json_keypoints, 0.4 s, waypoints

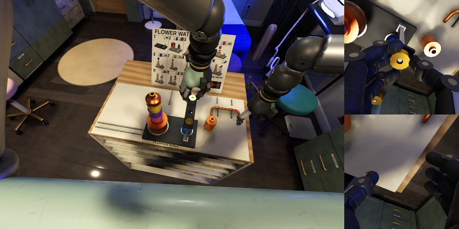R 445 -302 992, -1 0 -100, 42 -91 -1, 64, tips 0 -41 145, 23 40 146, 0 40 147, -23 40 147. L 478 -64 1085, 0 0 -100, 26 -96 0, 21, tips 0 18 145, 23 -8 145, 0 -21 147, -23 -8 145. Base. Head 3 58. Camera 124 0 1516, 53 3 -85, 5 -100 0
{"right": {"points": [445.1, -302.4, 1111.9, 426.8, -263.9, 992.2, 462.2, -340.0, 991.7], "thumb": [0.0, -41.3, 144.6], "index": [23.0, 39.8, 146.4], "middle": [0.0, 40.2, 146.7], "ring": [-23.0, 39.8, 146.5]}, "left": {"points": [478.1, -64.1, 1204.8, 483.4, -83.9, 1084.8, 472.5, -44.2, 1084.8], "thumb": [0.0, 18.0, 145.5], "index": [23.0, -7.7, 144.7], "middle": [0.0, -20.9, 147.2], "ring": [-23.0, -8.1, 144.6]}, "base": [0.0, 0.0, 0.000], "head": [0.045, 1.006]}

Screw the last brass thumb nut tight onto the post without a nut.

{"right": {"points": [444.8, -302.9, 1111.5, 426.5, -264.3, 991.7, 461.9, -340.5, 991.2], "thumb": [0.0, -41.7, 144.6], "index": [23.0, 40.1, 146.4], "middle": [0.0, 39.9, 146.7], "ring": [-23.0, 40.2, 146.5]}, "left": {"points": [474.2, -64.6, 1202.8, 465.6, -74.4, 1082.8, 482.4, -54.0, 1082.8], "thumb": [0.0, 9.0, 142.5], "index": [23.0, -8.7, 144.7], "middle": [0.0, -5.2, 142.4], "ring": [-23.0, -8.4, 144.6]}, "base": [0.0, -0.3, 0.000]}
